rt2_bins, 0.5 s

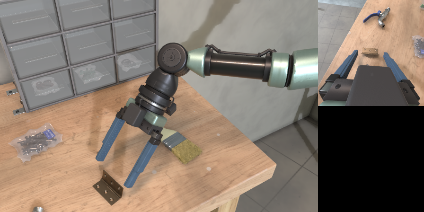R 452 443 930, 34 58 -74, 86 -50 0, 80. Camera 268 810 1427, 19 -74 -64, -97 -26 1

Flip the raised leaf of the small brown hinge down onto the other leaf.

0 130 134 110 128 128 128 0
